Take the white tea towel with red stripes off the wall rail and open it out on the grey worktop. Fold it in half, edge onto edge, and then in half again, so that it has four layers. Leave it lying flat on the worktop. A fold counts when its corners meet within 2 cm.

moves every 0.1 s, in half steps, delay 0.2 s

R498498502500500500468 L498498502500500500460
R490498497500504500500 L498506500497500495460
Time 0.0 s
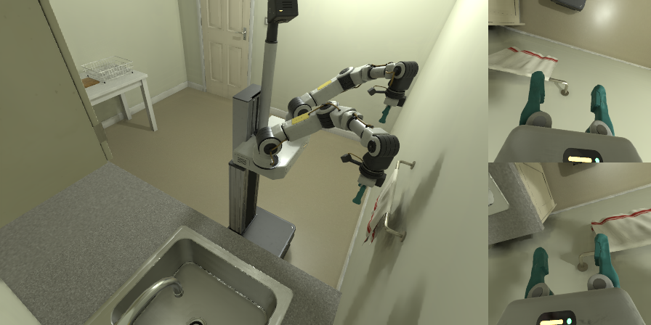C541 R601652388500600500553500585072e588619464 L653630478500600500553500585072e632614546

R477498489500512500500 L500518498492498487460e490490527
R463496479500520500500 L505534497487498478500e486486542
R450494471500528500500 L507544495484496472500
R444494466500532500500 L507548493482496467475
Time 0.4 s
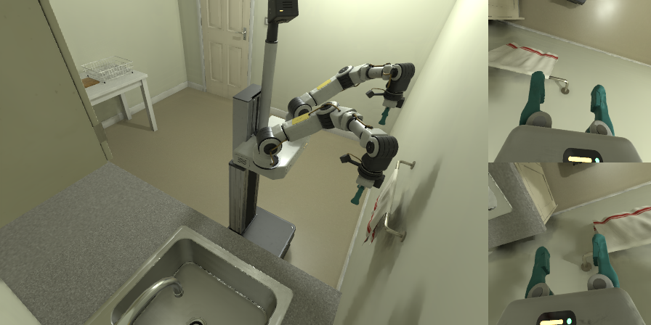C541 R598652386500600500559500581043e588619462 L653634477508600496552499585055e630613551

R444496464498532500500 L507550493480496467500
R444496466498532500500 L507550491478496467500
R444496466500532500500 L509550493478496467500
R444494466500532500500 L509550493481496465500
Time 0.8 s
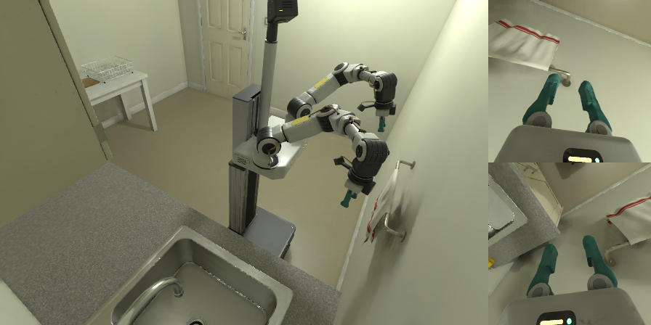C541 R587651379500600500576500565040e587619455 L655645476531594484549499587030e629614560

R444496466500530500500 L507548493481496465500
R444496466498530500500 L507548493480498467500
R444496466498532500500 L507552495480498467500
R444494470500532502500 L511560493480506471500
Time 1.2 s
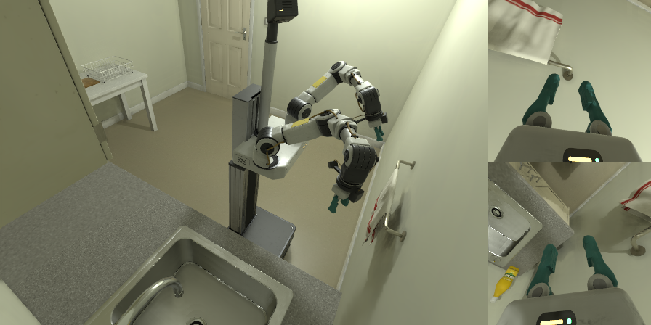C541 R576651371500600500588500547040e584620447 L658655474553581473547499588030e627614567

R443496476499532504500 L517570494483520479500
R443496486501530508500 L521576495488530488500
R442496496500528512500 L523580497489536492500
R443496502502528516500 L523578497491538493500
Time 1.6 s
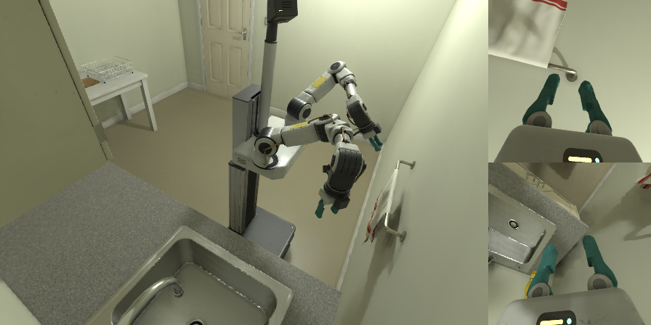C541 R564650366498600501597502526040e581621440 L661669472560568459556501583030e628618571

R443496504502528516500 L522578499491540495500
R441496502502528516500 L523580497493540495500
R441498502502528514500 L523578497493538495500
R441498502502528514500 L523578497493538495500
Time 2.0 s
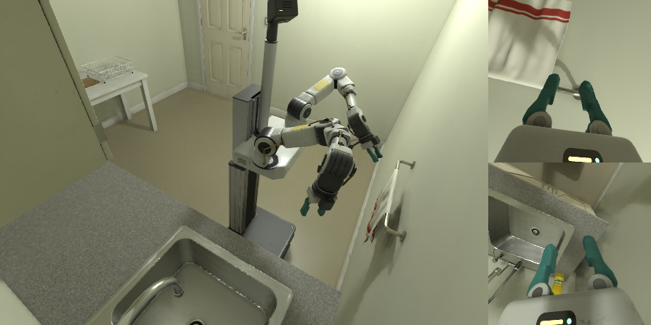C541 R553650366487599504599512507040e581623436 L666685471549563440576503565030e632629576

R441498502502528516500 L520580499493540495500
R441496502502528516500 L522580499493540495500
R441496502502528514500 L522580499493538495500
R441496502504528515500 L522580499493538495500
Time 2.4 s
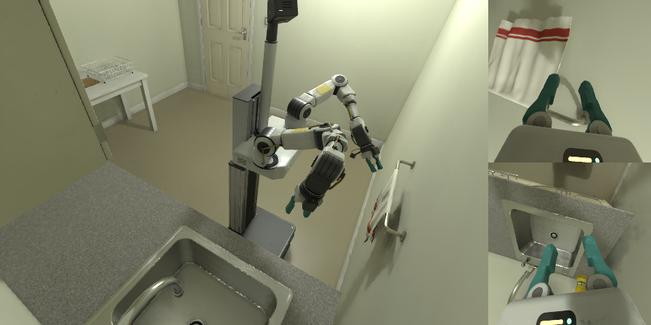C541 R541649366478597509596523487040e579625431 L671702470533559426591502542030e635638577

R443496502504528517500 L523578497493538495500
R443498504502528516500 L520580485491536495500
R443498504502526514500 L515582466488534496500e536560432
R449496503502524512500 L508574455488530496500e530562431
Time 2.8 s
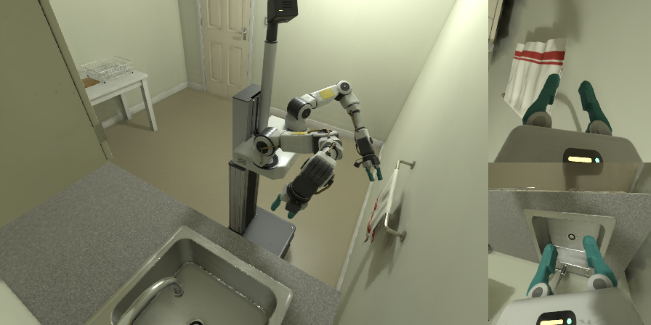C541 R530649366470594516589533469040e576628426 L676718468514553416599501517030e641644569

R460496500503518510500 L504556458490522497500e520554440
R473498502501512508500 L500534472494512499500
L500514488498504500500
L500502500
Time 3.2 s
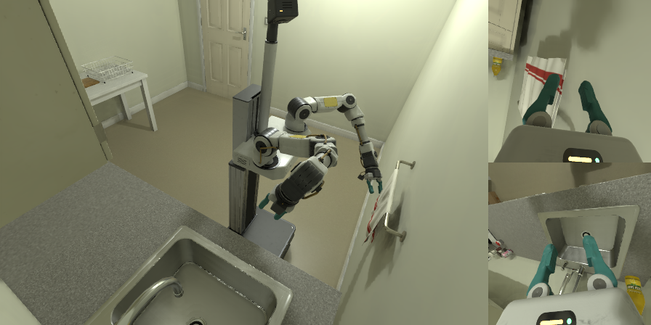C541 R522649366466591522581540458040e572630421 L677730460500547412600500500030e645655558

hold
hold
hold
hold
hold
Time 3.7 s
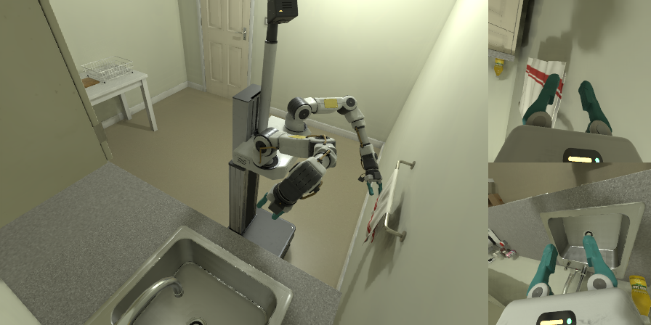C541 R521649367465591522581541457040e572630421 L677731460500547412600500500030e645656557

R497496504 L497496504
hold
hold
hold
L498500498
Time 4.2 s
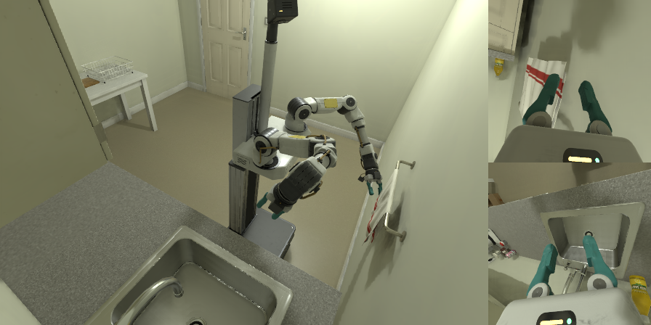C541 R521648367465591522581541457040e572630421 L677730460500547412600500500030e645655557

L488512484
L476522470
L469526461
L467522459
L471512464
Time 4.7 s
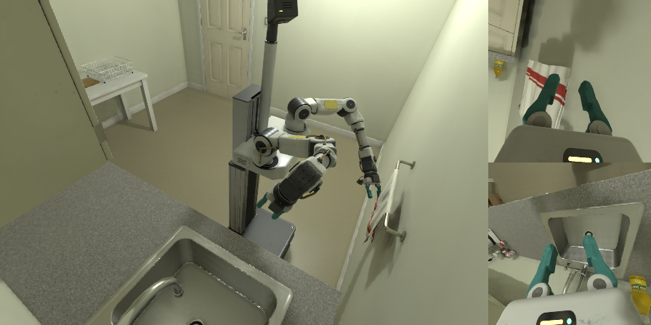C541 R521648367465591522581541457040e572630421 L673734454500547412600500500030e646660555

L478502471
L483494479
L488492488
L493492495
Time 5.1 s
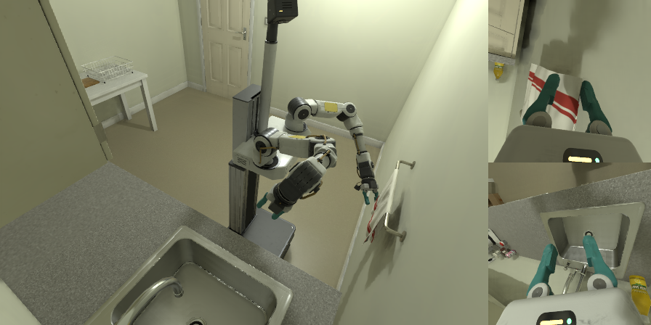C541 R521648367465591522581541457040e572630421 L668736448500547412600500500030e646664552

hold
hold
hold
hold
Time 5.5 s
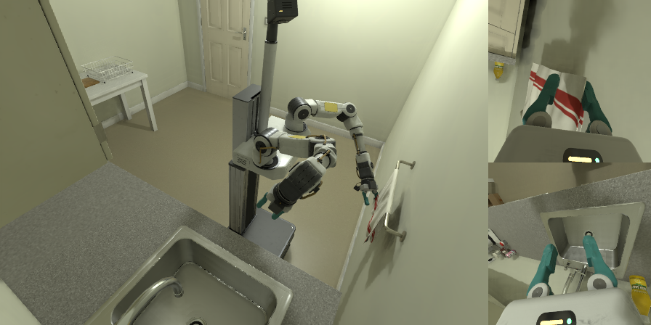C541 R521648367465591522581541457040e572630421 L668735447500547412600500500030e646664552

L498498502
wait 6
L496498497500500500469
L493498495
L492498497
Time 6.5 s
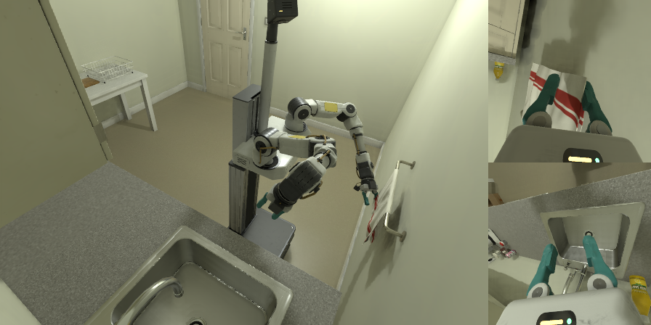C541 R521648367465591522581541457040e572630421 L667735447500547412600500500030e646664552

hold
L498498502
hold
hold
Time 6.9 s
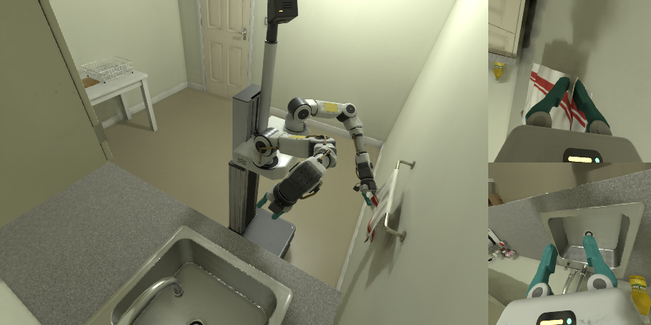C541 R521648367465591522581541457040e572630421 L667735446500547412600500500001e646664552

hold
hold
hold
hold
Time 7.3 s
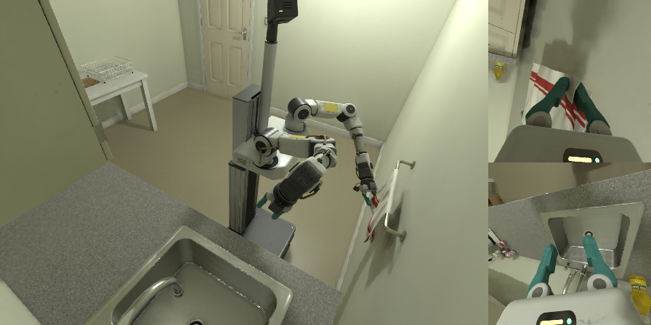C541 R521648367465591522581541457040e572630421 L667735446500547412600500500001e646664552

hold
hold
hold
hold
hold
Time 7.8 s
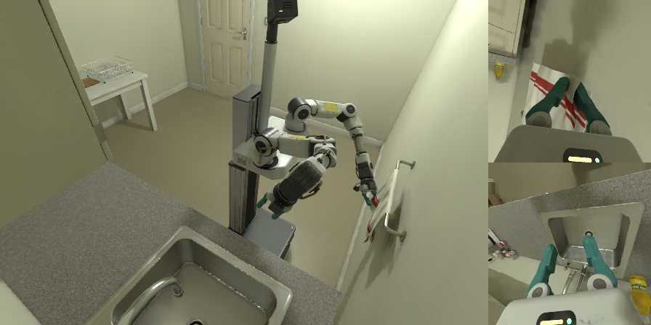C541 R521648367465591522581541457040e572630421 L667735446500547412600500500001e646664552

hold
hold
hold
hold
hold
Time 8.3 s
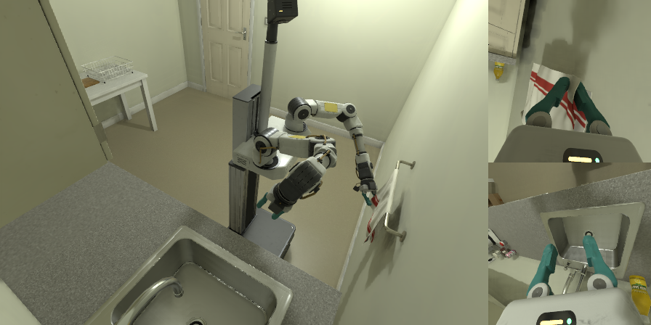C541 R521648367465591522581541457040e572630421 L667735446500547412600500500001e646664552

hold
hold
hold
hold
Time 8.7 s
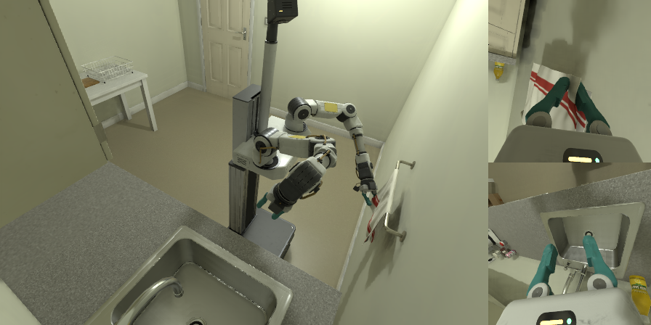C541 R521648367465591522581541457040e572630421 L667735446500547412600500500001e646664552

hold
hold
hold
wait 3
R523508509499492496496 L493488507498502498500
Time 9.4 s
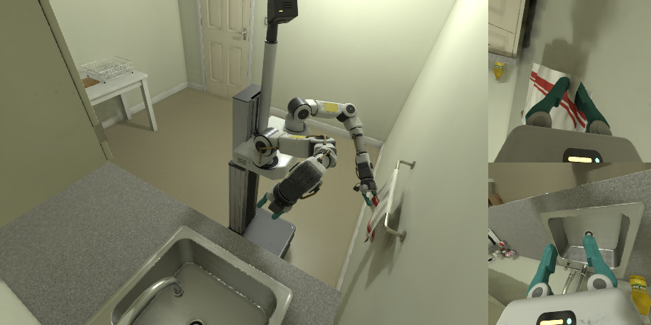C541 R521648367465591522581541457040e572630421 L667735446500547412600500500001e646664552

R550518517497482490500 L484476512499502494500
R577524525498472486500 L477462519497504490500
R591528529498468484500 L470448524496506487500
R601532532499464482500e552494574 L466432528494508485500
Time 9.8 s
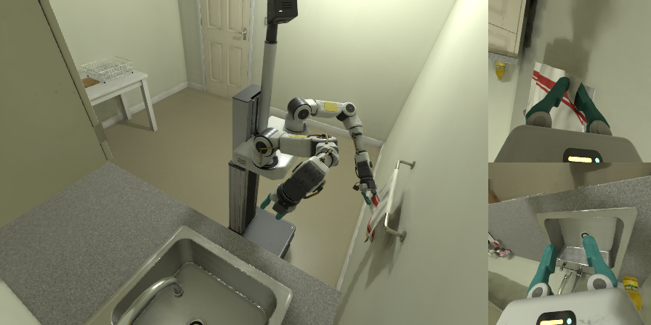C541 R528651368468593518586537464040e578630427 L665732447501547412600497499001e645663556

R601534532499464482500e544492575 L464418527490510483500
R601534530497466479500 L464410523486510482500
R601534530499466480500 L469404520484512482500
R599532530499464480500 L476400511482514481500
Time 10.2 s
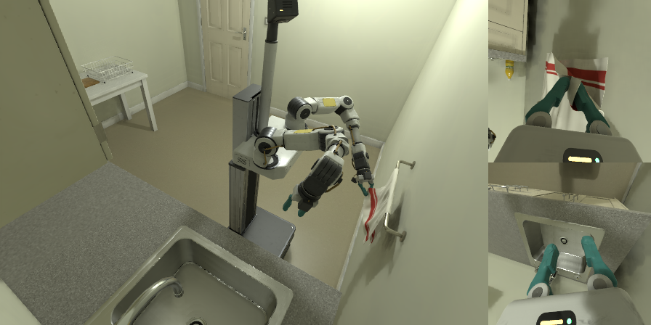C541 R548658374476597509596525487036e588630443 L658718452501542409599486494001e642657568

R601534530499464482500 L483396508478516481500
R601534530497464481500 L485396504476516481500
R601534530497466479500 L488396502476516483500e487472518
R595532531497464479500 L488394502476516483500e488470514
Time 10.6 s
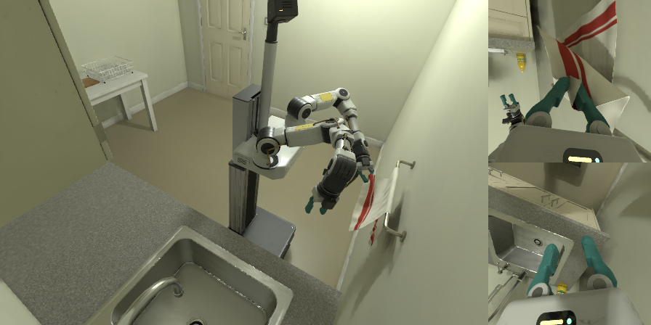C541 R569666380487599503599513511036e593630456 L654698455497531405595472488001e639651575

R587532530497464479500 L488392502476516483500e488474514
R563526529495466479500 L488392502474516482500e488480514
R538522530495468477500 L488392502474514482500
R522518529493468477500 L488394502476512481500
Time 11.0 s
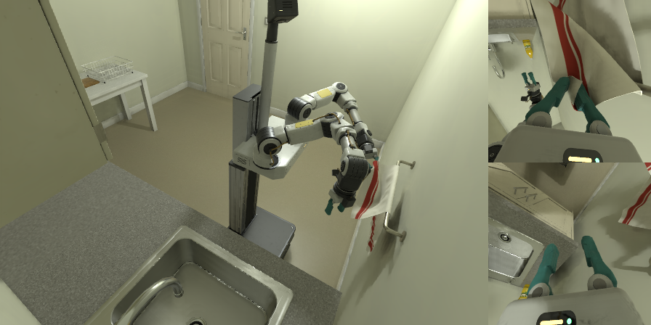C541 R588673387500600499594500535036e594630466 L652677455490517402589458484001e636645579

R518516529491466477500 L488394502481512479500
R518516529491466477500 L488394500483508477500
R516518528493468477500 L488394498485504476500
R516518528493468479500 L490396499488500472500
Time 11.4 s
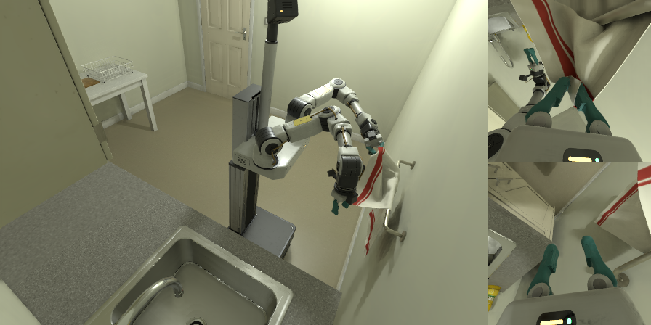C541 R594677393517598496582488556036e592627474 L650656456483505402581444483001e634640580

R518518531493468479500 L492394497490498470500e484454498
R518516531491468477500 L492396497492496471500e480450495
R516516530493468477500 L491396495492494471500e478450495
R516516528493468479500 L490398497492492469500
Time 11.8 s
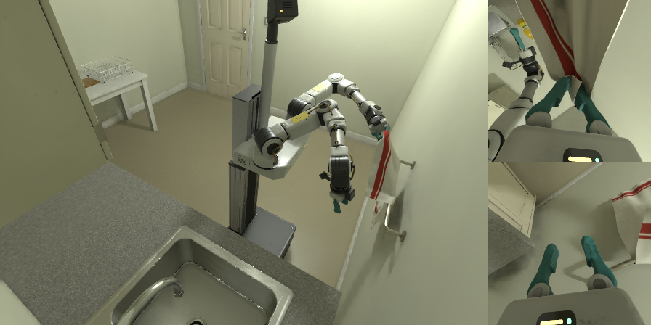C541 R598681399533594496564481574036e589623479 L648636456484501401568428488001e630631580

R518516529493468479500 L491396495492492469500
R518516531491468477500 L491396495494492469500
R516516532491468477500 L492396497494492469500
R516516530493468477500 L490398497494492471500
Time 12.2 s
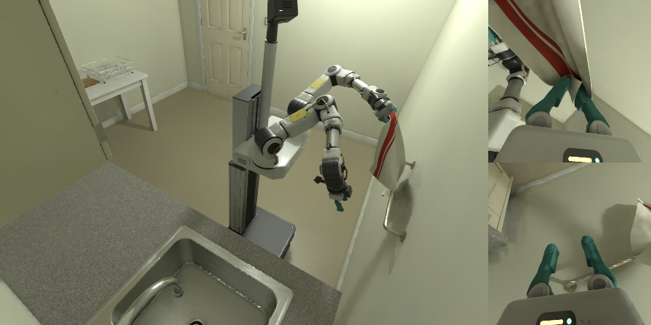C541 R602684405548588500542477588036e587620481 L647615455489500401552415494001e624620579

R516516530493466479500 L490398497492494471500
R516516530493466479500 L491396495492494469500e471456478
R516516532493468477500 L492398497492492469500
R516516532493468477500 L490396497494492469500
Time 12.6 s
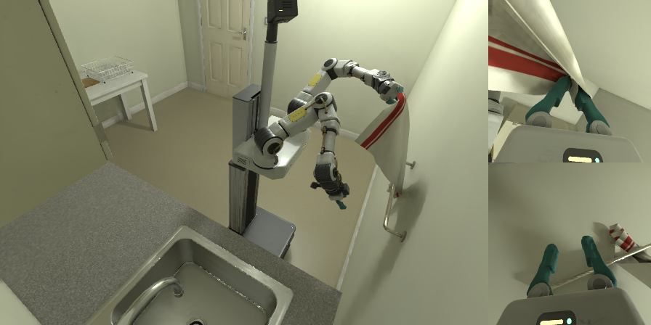C541 R606688411560580508517478596036e586618479 L646595454493498400533405499001e618611575

R516514532491468477500 L490398497494492471500
R516516532491468479500e508510483 L490412497494494473500
R516516532493468479500e513516482 L492426497493494477500
R516516532493466479500 L494444499496496483500
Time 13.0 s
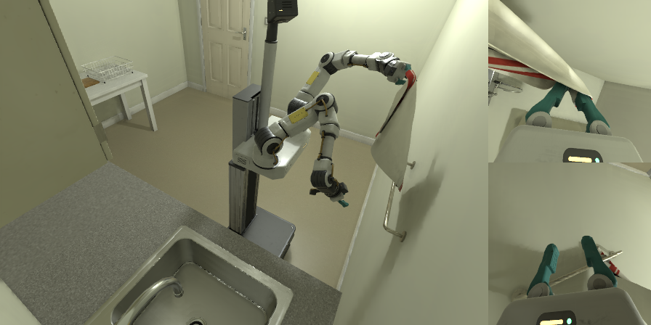C541 R610692418569570519491483598036e586618476 L645574453498496400512401504001e612604570

R514516532493468477500 L496458499497496490500
R514516532493468477500 L496478501497498494500
R514514532493468479500
R513512526492474483500 L498498502
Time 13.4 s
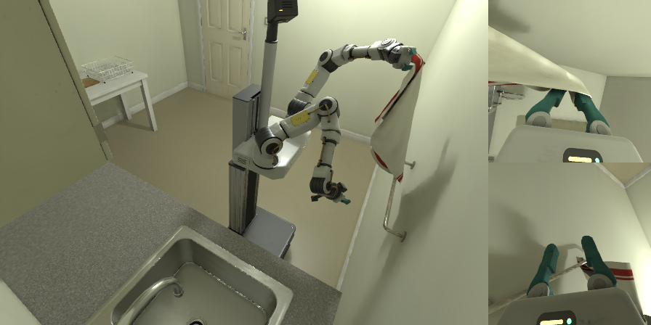C541 R614695424573560532467491594036e589621472 L644564452500494400501400506001e610601567

R507508519496482487500
R503504510497490492500
hold
R496498501500498500500
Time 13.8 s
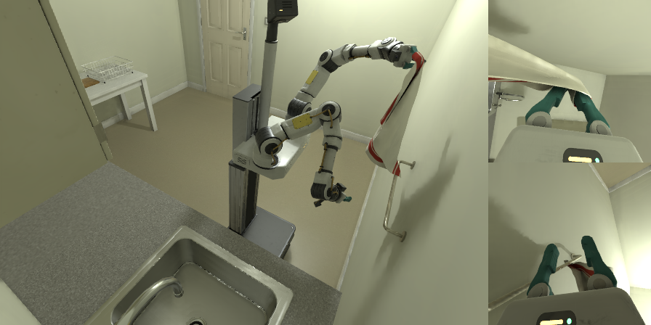C541 R616698429574553542451500587036e591623470 L644563453500493400500400507001e611601567

hold
hold
hold
hold
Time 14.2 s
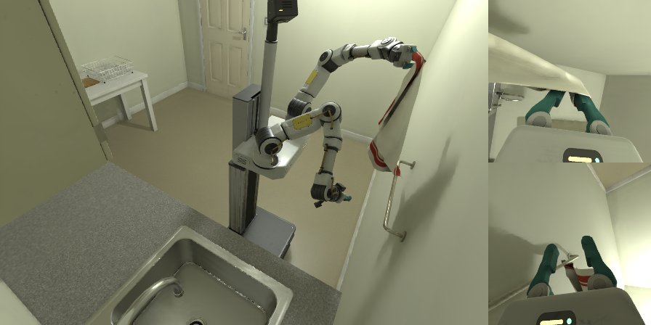C541 R616698429573553542450500586036e591623470 L644563453500493400500400507001e611601567

hold
L494498501
hold
hold
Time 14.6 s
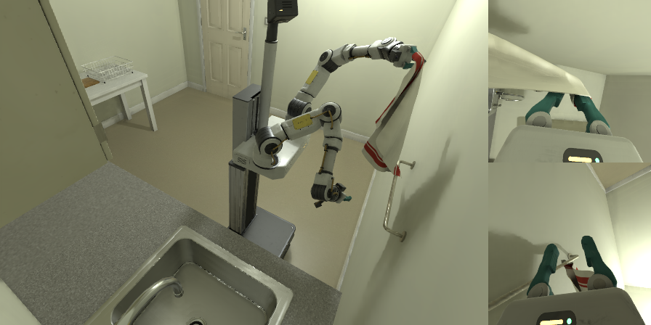C541 R616698429573553542450500586036e591623470 L644563453500493400500400507001e611601567

hold
hold
hold
hold
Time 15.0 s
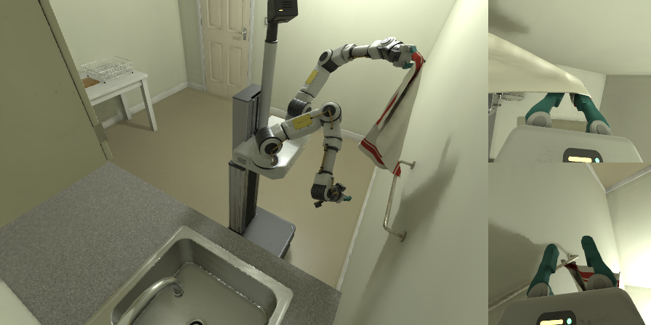C541 R616698429573553542450500586036e591623470 L644563453500493400500400507001e611601567

hold
hold
hold
hold
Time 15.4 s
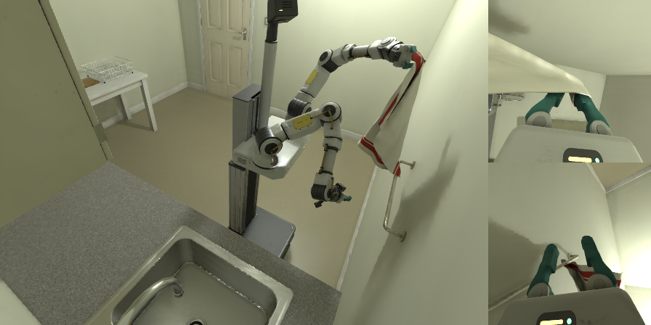C541 R616698429573553542450500586036e591623470 L644563453500493400500400507001e611601567

hold
hold
hold
hold
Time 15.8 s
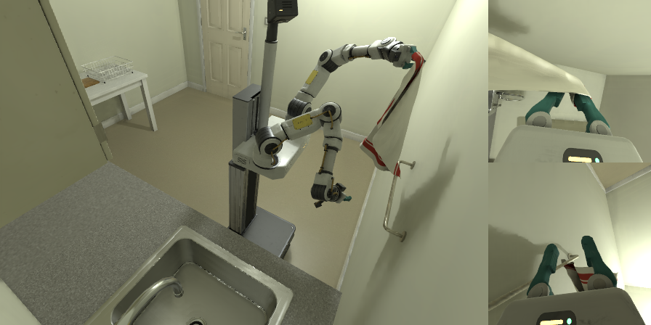C541 R616698429573553542450500586036e591623470 L644563453500493400500400507001e611601567

hold
hold
hold
hold
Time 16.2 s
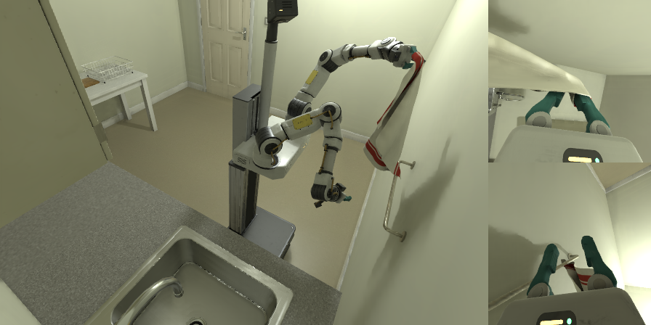C541 R616698429573553542450500586036e591623470 L644563453500493400500400507001e611601567

hold
hold
hold
hold
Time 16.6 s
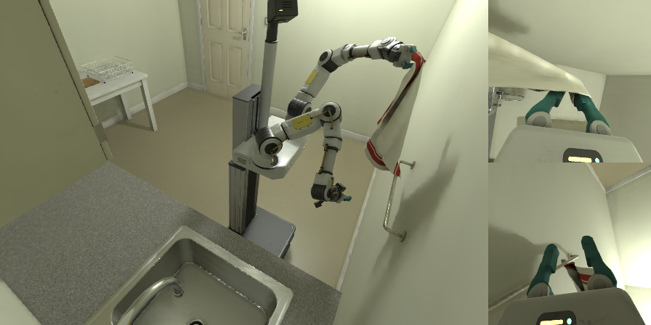C541 R616698429573553542450500586036e591623470 L644563453500493400500400507001e611601567

hold
hold
hold
hold
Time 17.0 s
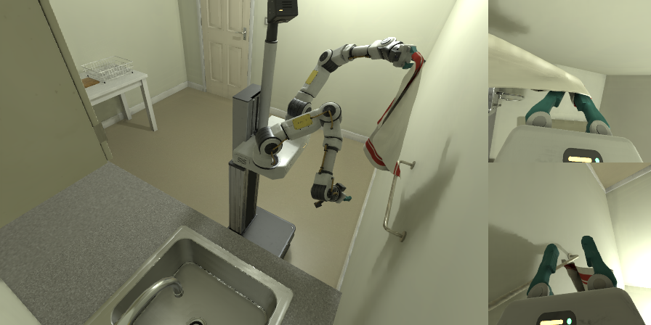C541 R616698429573553542450500586036e591623470 L644563453500493400500400507001e611601567

hold
hold
hold
hold
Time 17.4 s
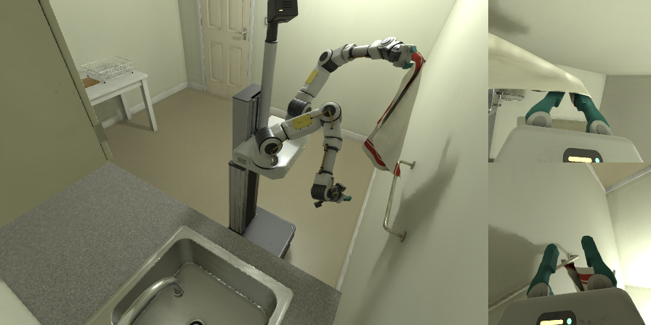C541 R616698429573553542450500586036e591623470 L644563453500493400500400507001e611601567

hold
hold
hold
hold
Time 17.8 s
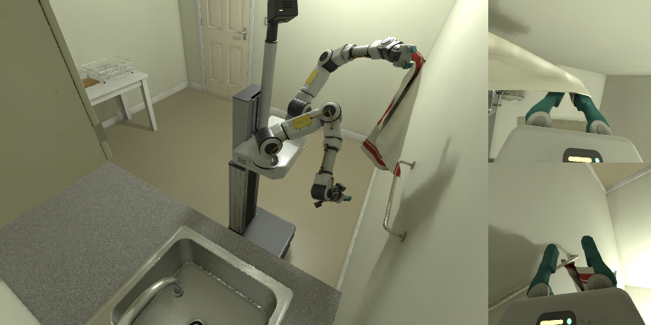C541 R616698429573553542450500586036e591623470 L644563453500493400500400507001e611601567

hold
hold
hold
hold
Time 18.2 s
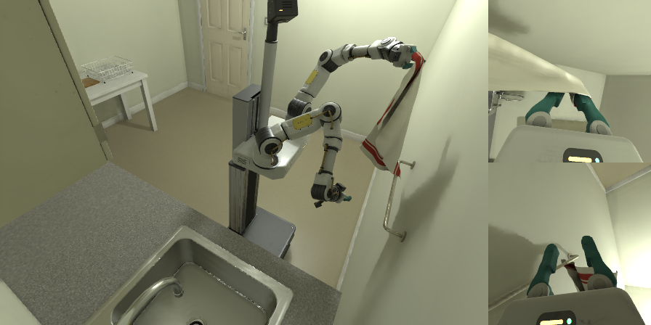C541 R616698429573553542450500586036e591623470 L644563453500493400500400507001e611601567

hold
hold
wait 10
R505500507505496493496
R514502514512492486500e502504474
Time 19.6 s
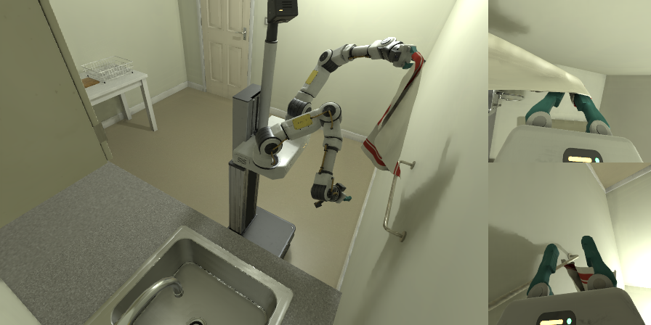C541 R616698429573553542450500586036e591623470 L644563453500493400500400507001e611601567

R525502522517488480500e498500457
R531500526521484477500e497502449
R532500529522482473500e499510445
R530502528522482473500e500518443
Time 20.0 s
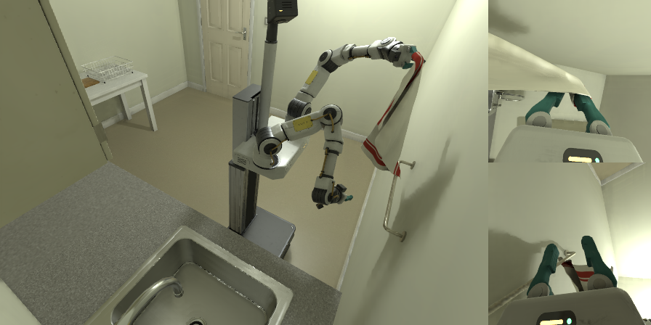C541 R620699433575541551444498583032e591624462 L644563453500493400500400507001e611601567

R530502528522484473500e499520447
R530502528524484473500e501526450
R530502528524482473500e501532452
R530502528522482473500e500536454
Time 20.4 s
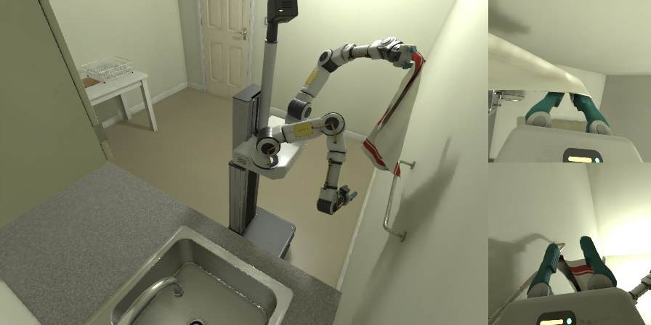C541 R627699439574518565434497575032e591628452 L644563453500493400500400507001e611601567

R530500530522484473500e500538456
R528496530524486473500e498536459
R518482533524494473500e493522465
R509466538526500473500e490508472
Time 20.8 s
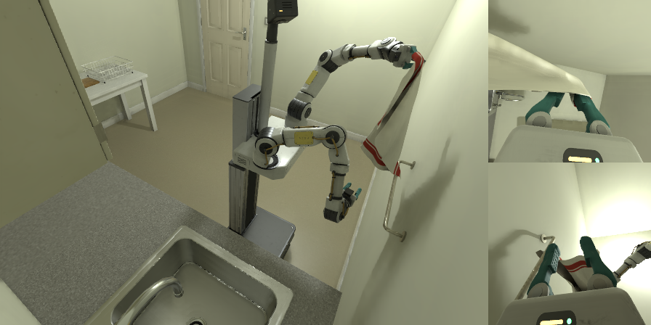C541 R634699444566493575425499566032e590635443 L644563453500493400500400507001e611601567

R502454541526506473500e487496476
R500452540526508473500e485496476
R498448540528510472500e482498469
R498448540528510472500e482500469
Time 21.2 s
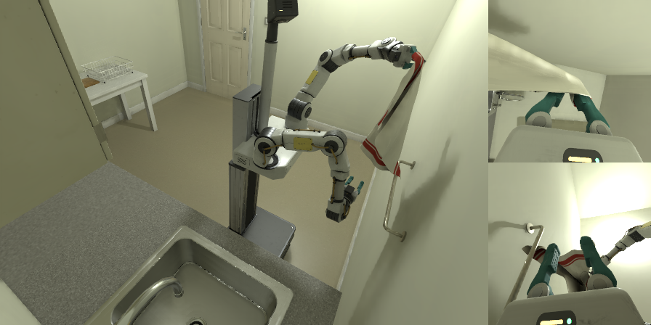C541 R636693452563468571426501567032e588635438 L644563453500493400500400507001e611601567

R498450540526508473500e481506465
R497452540526508473500e483516465
R497452538528508474500e486524468
R497452538528508474500e490528472
